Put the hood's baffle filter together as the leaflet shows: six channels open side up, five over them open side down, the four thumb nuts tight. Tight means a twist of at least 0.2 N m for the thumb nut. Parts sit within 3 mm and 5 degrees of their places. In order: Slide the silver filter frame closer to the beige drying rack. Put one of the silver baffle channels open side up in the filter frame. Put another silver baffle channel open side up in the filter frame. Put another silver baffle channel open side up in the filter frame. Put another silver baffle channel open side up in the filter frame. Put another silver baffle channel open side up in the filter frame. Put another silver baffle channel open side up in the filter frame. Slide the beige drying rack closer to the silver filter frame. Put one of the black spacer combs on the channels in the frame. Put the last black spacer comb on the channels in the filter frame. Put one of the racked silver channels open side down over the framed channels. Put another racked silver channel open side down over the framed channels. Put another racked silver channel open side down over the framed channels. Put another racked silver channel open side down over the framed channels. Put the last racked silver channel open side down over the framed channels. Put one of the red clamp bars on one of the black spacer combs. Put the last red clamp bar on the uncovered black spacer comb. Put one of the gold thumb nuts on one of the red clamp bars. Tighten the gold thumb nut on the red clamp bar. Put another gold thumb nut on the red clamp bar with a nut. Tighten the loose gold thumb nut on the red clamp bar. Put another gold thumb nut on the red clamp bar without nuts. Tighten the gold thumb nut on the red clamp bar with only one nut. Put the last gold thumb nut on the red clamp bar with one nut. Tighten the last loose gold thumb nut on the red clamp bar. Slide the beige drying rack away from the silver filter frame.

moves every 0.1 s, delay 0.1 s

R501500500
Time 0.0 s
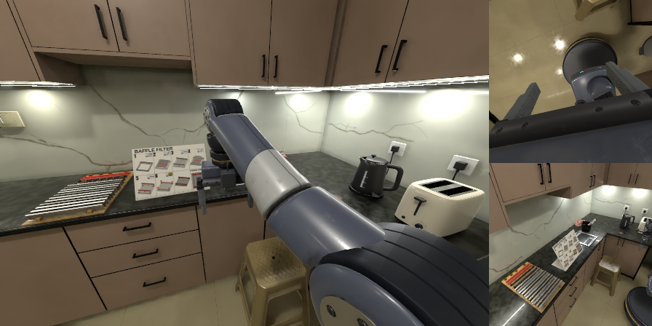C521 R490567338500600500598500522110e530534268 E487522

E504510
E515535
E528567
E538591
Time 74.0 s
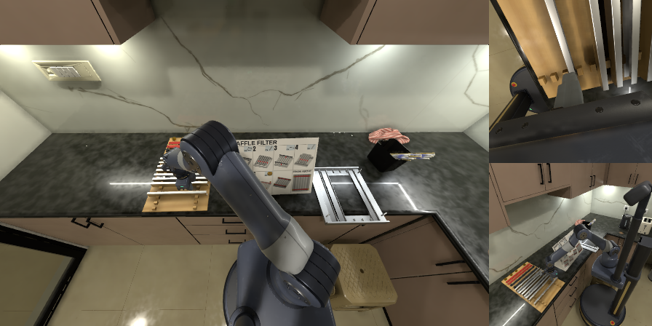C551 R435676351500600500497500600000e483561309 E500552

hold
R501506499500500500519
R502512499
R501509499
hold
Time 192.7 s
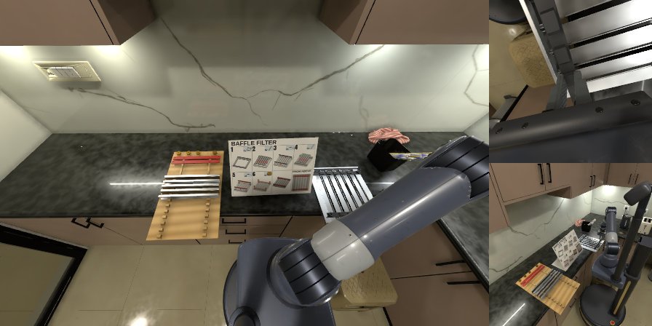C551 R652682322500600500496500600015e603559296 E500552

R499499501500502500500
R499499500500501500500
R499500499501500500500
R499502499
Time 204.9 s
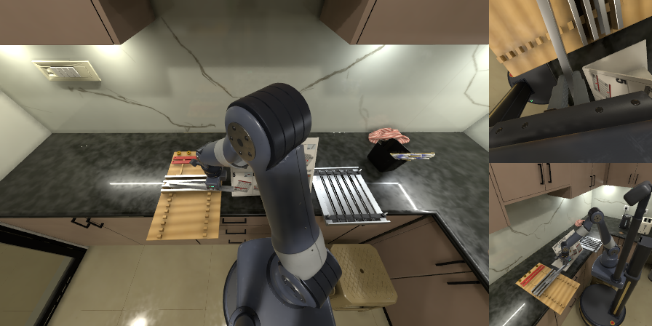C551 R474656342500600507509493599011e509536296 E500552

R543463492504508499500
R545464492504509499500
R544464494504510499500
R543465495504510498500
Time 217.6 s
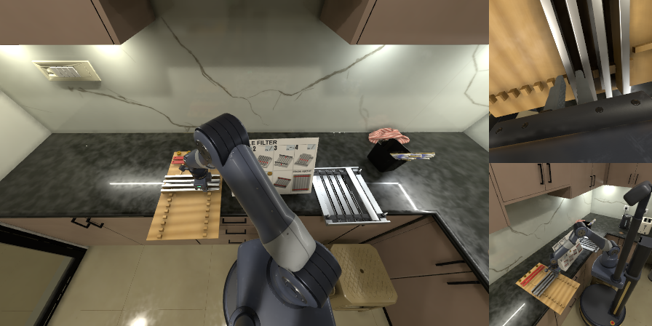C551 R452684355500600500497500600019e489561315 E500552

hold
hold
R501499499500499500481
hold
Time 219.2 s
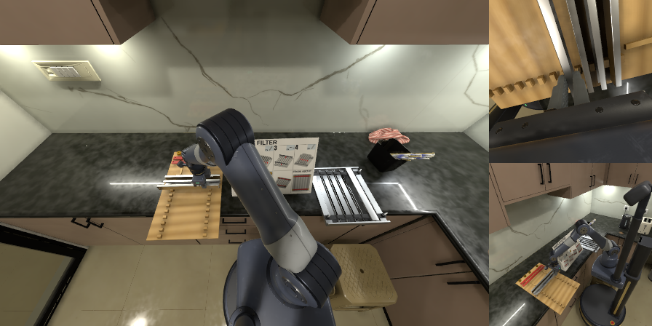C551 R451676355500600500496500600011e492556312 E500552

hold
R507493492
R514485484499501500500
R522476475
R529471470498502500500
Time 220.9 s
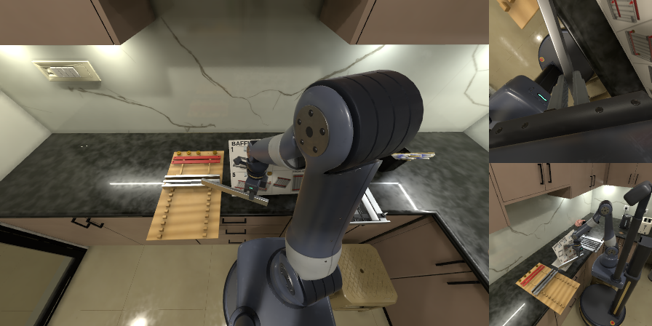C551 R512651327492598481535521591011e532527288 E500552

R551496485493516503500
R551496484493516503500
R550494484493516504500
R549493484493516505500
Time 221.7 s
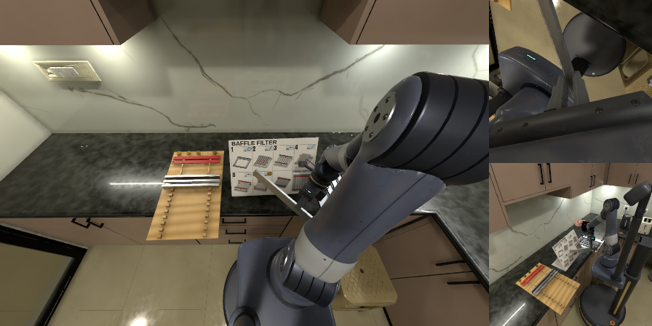C551 R555646313466590472567544559011e551527284 E500552

R550495482495516507500
R549497482495516507500
R550499484495516508500
R550500486496515508500
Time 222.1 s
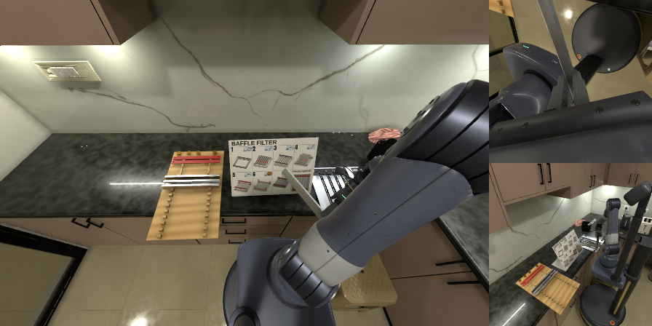C551 R576644305450583476574556538011e565530284 E500552

R551504490497515509500
R550510496497515510500
R546518506497514509500
R541524516498513509500
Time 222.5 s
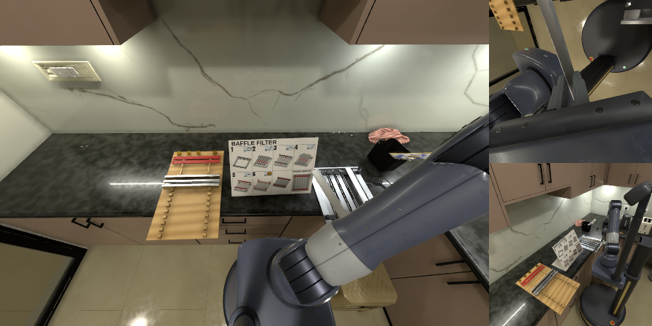C551 R595645301436575484573566520011e586539285 E500552

R531529525499510508500
R522534532500507506500
R512536538500505505500
R506536539500503504500
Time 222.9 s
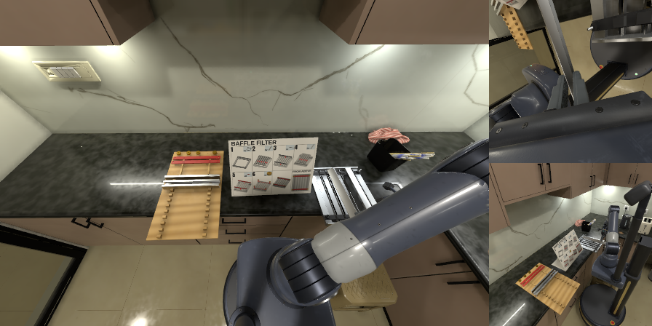C551 R611658311424565494565576505011e604557291 E500552

R502535539500502503500
R500532536500502502500
R499524528
R498515517501500501500
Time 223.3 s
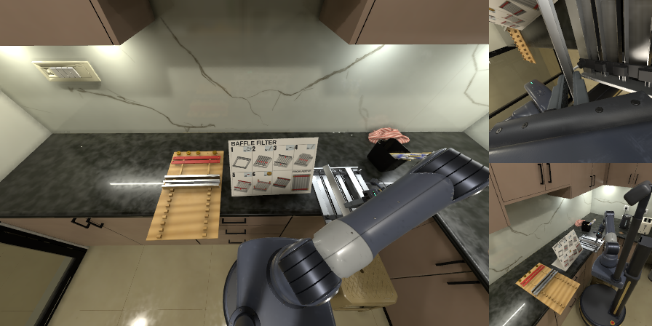C551 R613673327421561496561580502011e610574301 E500552

R498507508
hold
hold
hold
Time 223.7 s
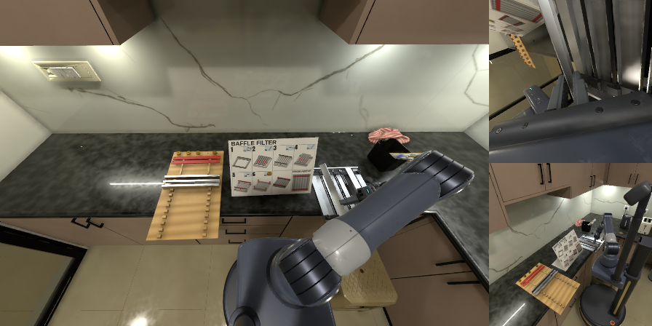C551 R613677332420560497560580502011e611579305 E500552

hold
hold
R498499500
hold
hold
R499500499
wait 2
R499505499
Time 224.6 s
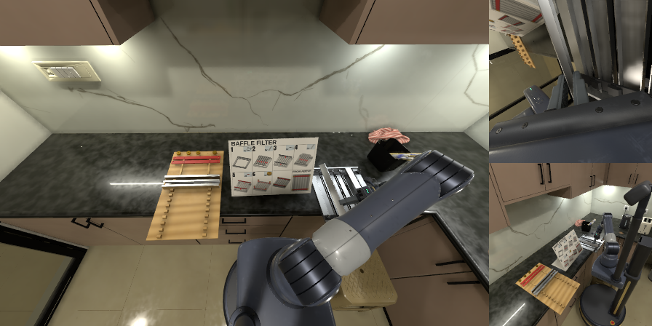C551 R612677332420560497560580502011e611578305 E500552

R499511499500500501500
R498514499
R498515499
R498513499
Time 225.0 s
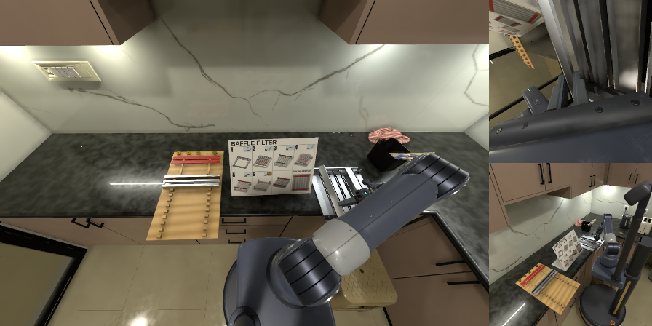C551 R612681332419559497559581502011e612582305 E500552

R499510499
R500505500
hold
R499500500
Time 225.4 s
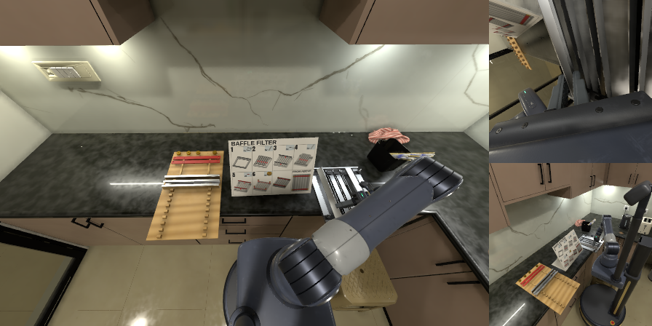C551 R612686331419559497559581502011e613585306 E500552

hold
R499500499500500500514
R499500499500500500510
hold
R499500500
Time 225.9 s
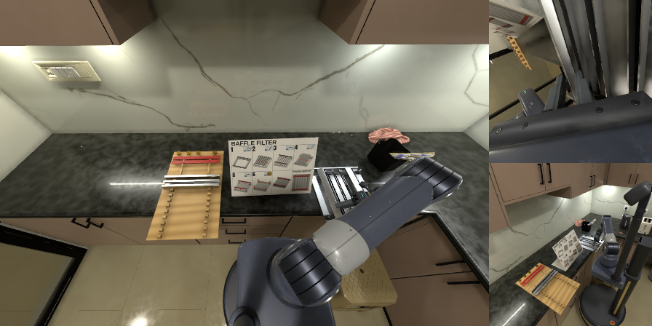C551 R612686331419559497559581502018e613585306 E500552

hold
R502502500
R505503500
R507501499
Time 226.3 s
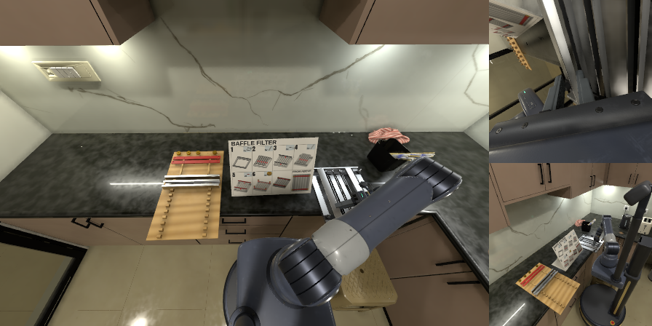C551 R612686332419559497559581502021e614586306 E500552

R508498499500500499500
R507491497499499495500
R506484496498498491500
R504480495498498489500
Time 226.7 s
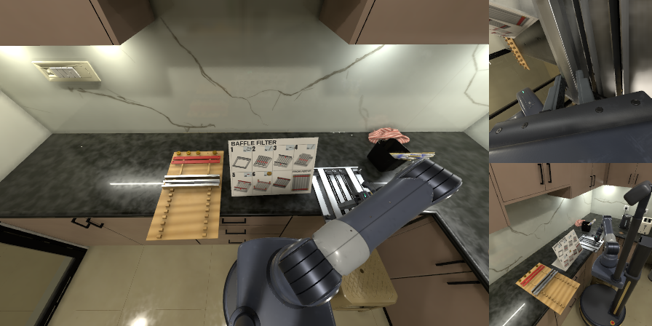C551 R615685331421561496561579502021e614585305 E500552

R503480495498497489500
R502484496499497491500
R501490498499499494500
R501495499
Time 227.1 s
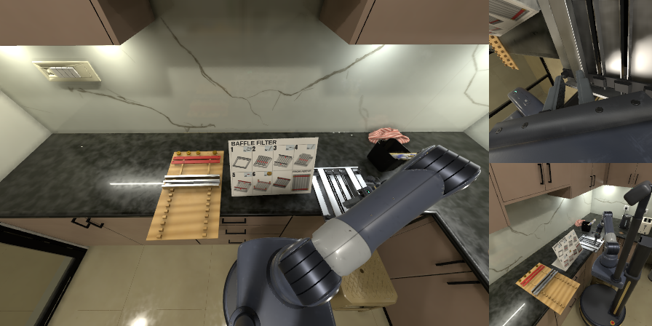C551 R617677329432573491573569503021e608573304 E500552

hold
R499499499500499500500
R499500499
R498499500500500500503
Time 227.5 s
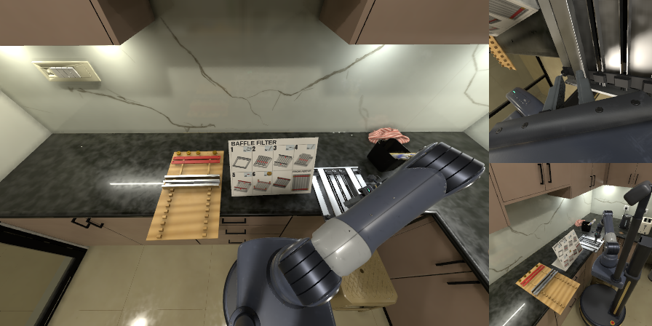C551 R618676329434574491574567503021e607571304 E500552

R488498501500498499500
R476497501501496497495
R461496502501494496500
R450494502501492495500
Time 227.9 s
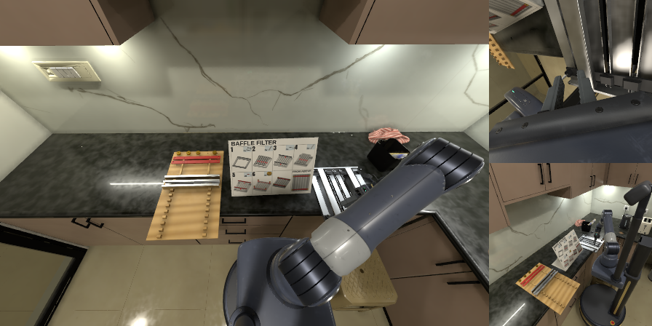C551 R614676329435575489575566504024e604568305 E500552

R446494503502491493500
R446494504502491493500
R446495504502490493500
R447495503503490493500
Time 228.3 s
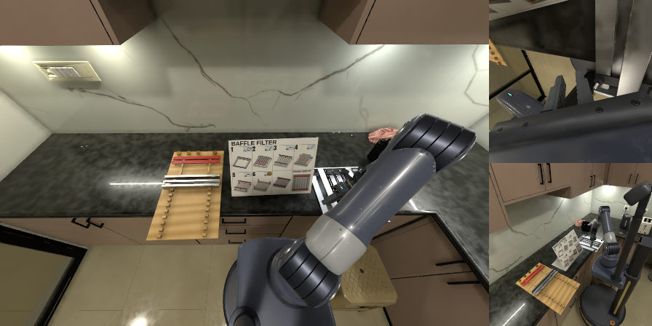C551 R590674331445582483580558517019e589555309 E500552

R447495502504490492500
R448496502504489491500
R448496503505489491500
R447496503506489491500
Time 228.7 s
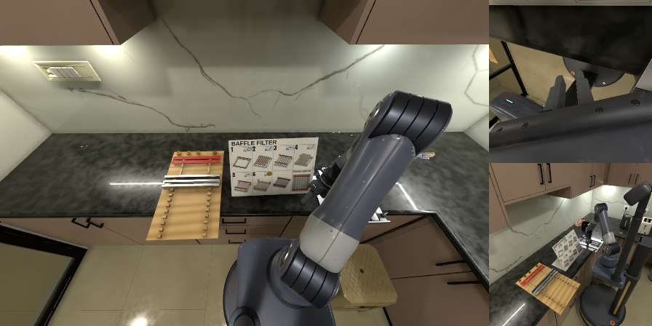C551 R567672332459589479583546533019e571545312 E500552

R447497503506488491500
R447498504506488491500
R446497505507488492500
R446496506507488493500
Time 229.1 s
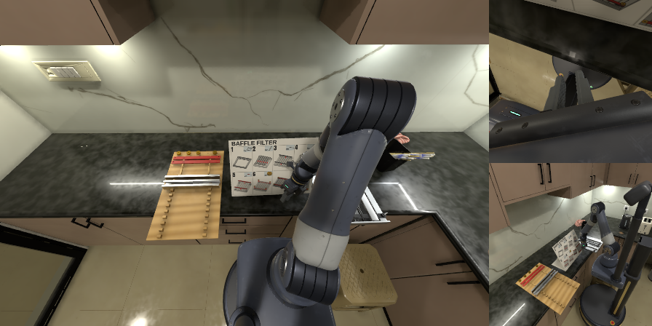C551 R544671334476595481581530551019e550538310 E500552

R447494506507488493500
R448493506507488494500
R447494506506487496500
R447496507505486496500
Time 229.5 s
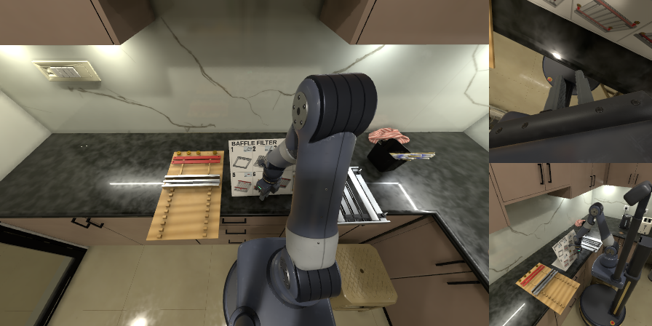C551 R520669336490599488572515568019e532535306 E500552

R447497508505485497500
R446497509505484498500
R448500511504484499500
R448503514503483499500
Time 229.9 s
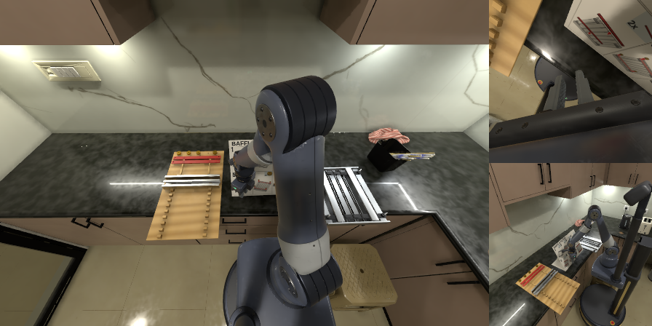C551 R496667339497600495555506583019e518536304 E500552

R448506517502482499500
R450508520502482500500
R451510523502481500500
R453513526502481500500
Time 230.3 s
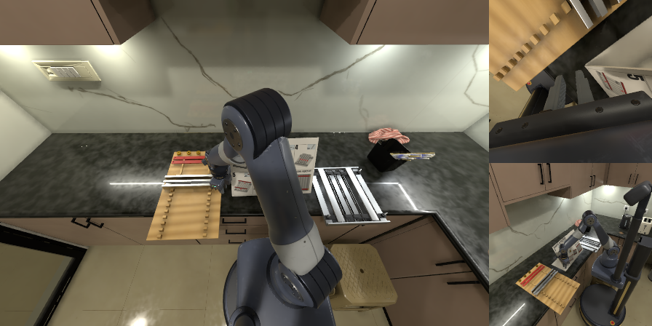C551 R473670347500600498531502595019e505544307 E500552

R458516527501482501500
R464517527501484501500
R475513521501488501500
R485508513500492501500
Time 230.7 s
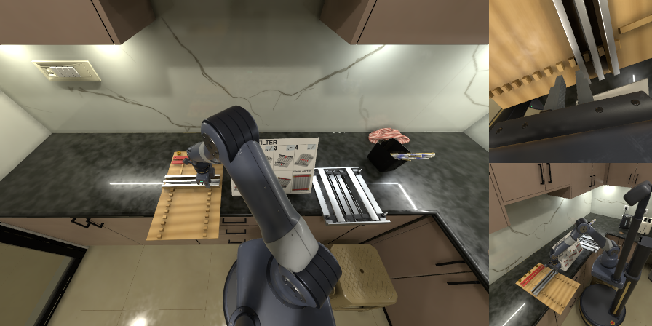C551 R455677358501600500504500600019e493557314 E500552

R494503506
hold
R501499500
hold
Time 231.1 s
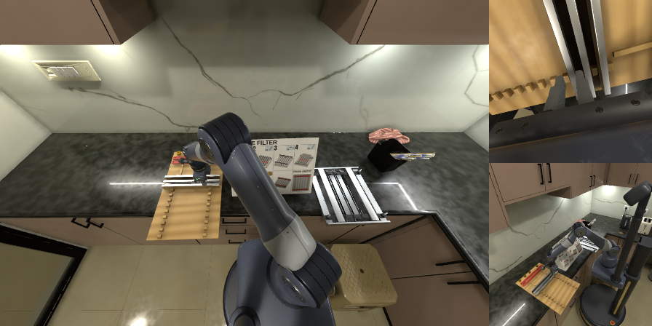C551 R450679362500600500497500600019e491561317 E500552

hold
hold
R502499499
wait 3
R502509499
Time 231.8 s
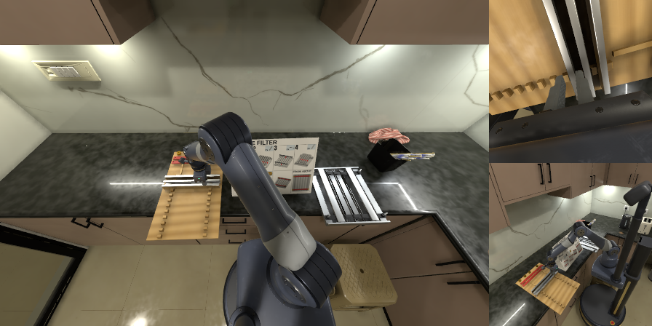C551 R450679362500600500497500600019e491561317 E500552

R502518499
R502519499
R501515499
R501508499
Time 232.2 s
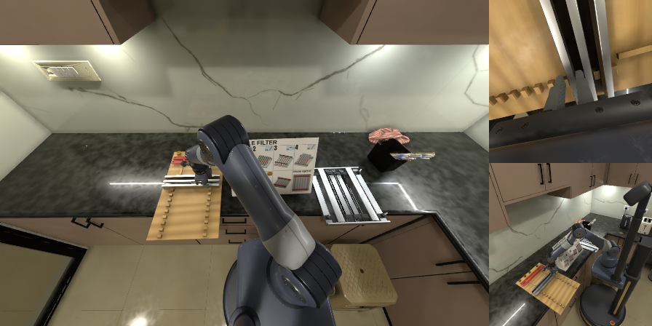C551 R451684362500600500497500600019e489565319 E500552

hold
hold
R501499499501500500481
hold
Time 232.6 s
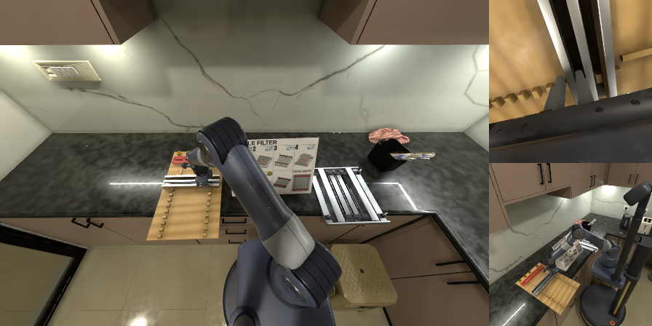C551 R451688362500600500497500600019e489566319 E500552

hold
hold
R501498500
R501493500
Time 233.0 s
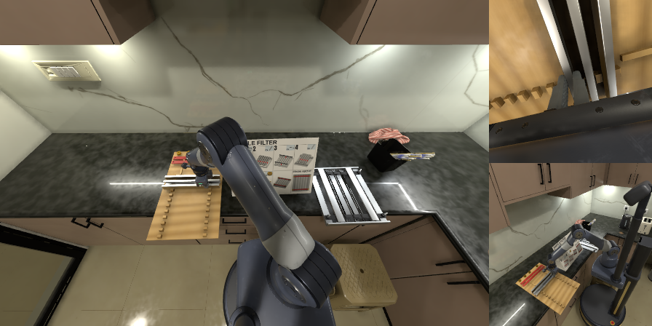C551 R451688362500600501497499600011e489566319 E500552

R500487500
R500480499
R500476499
R501479499
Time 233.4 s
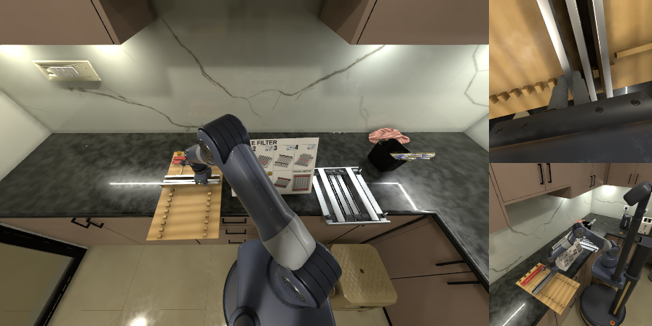C551 R451683362500600501497499600011e490563318 E500552

R501486500
R501493500
hold
hold
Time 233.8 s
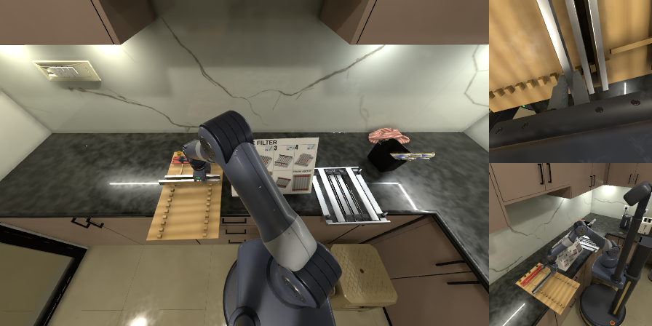C551 R451676362500600500497500600011e492559316 E500552

R504493490
R510485480
R518476472499501501500
R526472467498503500500
